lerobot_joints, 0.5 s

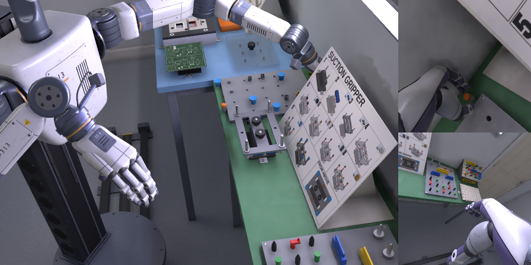R joints 89 63 -55 123 77 -99 54, 478 -262 1129, 0 0 -100, 100 0 0, 96, tips 15 -12 123, 21 106 124, 4 106 125, -13 107 122, -28 104 102. L joints 89 59 -108 65 83 -38 23, 674 505 858, 0 1 -100, -99 -17 0, 28, tips 15 -26 125, 24 -68 126, 6 -69 125, -10 -40 66, -22 -39 60. Torso joints 655. Base. Camera 934 -709 1754, -40 65 -64, 89 45 -10
{"right_j1.pos": 89.0, "right_j2.pos": 63.0, "right_j3.pos": -54.6, "right_j4.pos": 122.9, "right_j5.pos": 76.6, "right_j6.pos": -99.2, "right_j7.pos": 53.6, "right_grip.pos": 100, "right_thumb_x.pos": 15.0, "right_thumb_y.pos": -12.0, "right_thumb_z.pos": 123.1, "right_index_x.pos": 21.1, "right_index_y.pos": 105.7, "right_index_z.pos": 124.2, "right_middle_x.pos": 4.0, "right_middle_y.pos": 106.2, "right_middle_z.pos": 125.3, "right_ring_x.pos": -12.5, "right_ring_y.pos": 106.7, "right_ring_z.pos": 121.6, "right_little_x.pos": -28.1, "right_little_y.pos": 104.4, "right_little_z.pos": 102.2, "left_j1.pos": 89.0, "left_j2.pos": 58.8, "left_j3.pos": -108.2, "left_j4.pos": 64.6, "left_j5.pos": 83.2, "left_j6.pos": -37.7, "left_j7.pos": 23.2, "left_grip.pos": 29, "left_thumb_x.pos": 15.3, "left_thumb_y.pos": -25.7, "left_thumb_z.pos": 124.7, "left_index_x.pos": 23.6, "left_index_y.pos": -68.1, "left_index_z.pos": 125.9, "left_middle_x.pos": 6.4, "left_middle_y.pos": -68.8, "left_middle_z.pos": 124.8, "left_ring_x.pos": -9.7, "left_ring_y.pos": -40.1, "left_ring_z.pos": 65.9, "left_little_x.pos": -21.6, "left_little_y.pos": -38.8, "left_little_z.pos": 59.7, "t1.pos": 655.1, "forward.pos": 0.0, "left.pos": 0.0, "turn_left.pos": 0.0}

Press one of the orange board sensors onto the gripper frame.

{"right_j1.pos": 89.0, "right_j2.pos": 62.9, "right_j3.pos": -54.6, "right_j4.pos": 122.8, "right_j5.pos": 76.5, "right_j6.pos": -99.2, "right_j7.pos": 53.6, "right_grip.pos": 100, "right_thumb_x.pos": 14.9, "right_thumb_y.pos": -11.9, "right_thumb_z.pos": 123.1, "right_index_x.pos": 21.1, "right_index_y.pos": 105.6, "right_index_z.pos": 124.3, "right_middle_x.pos": 3.9, "right_middle_y.pos": 106.2, "right_middle_z.pos": 125.3, "right_ring_x.pos": -12.6, "right_ring_y.pos": 106.7, "right_ring_z.pos": 121.6, "right_little_x.pos": -28.1, "right_little_y.pos": 104.3, "right_little_z.pos": 102.2, "left_j1.pos": 87.6, "left_j2.pos": 58.2, "left_j3.pos": -108.1, "left_j4.pos": 63.7, "left_j5.pos": 83.1, "left_j6.pos": -36.3, "left_j7.pos": 23.4, "left_grip.pos": 27, "left_thumb_x.pos": 15.0, "left_thumb_y.pos": -27.9, "left_thumb_z.pos": 124.6, "left_index_x.pos": 23.6, "left_index_y.pos": -64.6, "left_index_z.pos": 125.9, "left_middle_x.pos": 6.4, "left_middle_y.pos": -66.4, "left_middle_z.pos": 125.3, "left_ring_x.pos": -10.1, "left_ring_y.pos": -40.2, "left_ring_z.pos": 65.9, "left_little_x.pos": -21.2, "left_little_y.pos": -38.5, "left_little_z.pos": 59.1, "t1.pos": 655.0, "forward.pos": 0.0, "left.pos": 0.0, "turn_left.pos": 0.0}
